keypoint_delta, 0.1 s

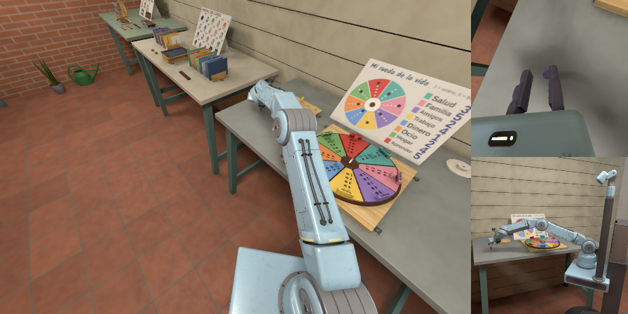R 152 531 840, 21 67 71, 96 0 -28, 27. Base. Camera 1448, 0 76 65, 100 0 0

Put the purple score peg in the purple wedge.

R501503500 B500500500
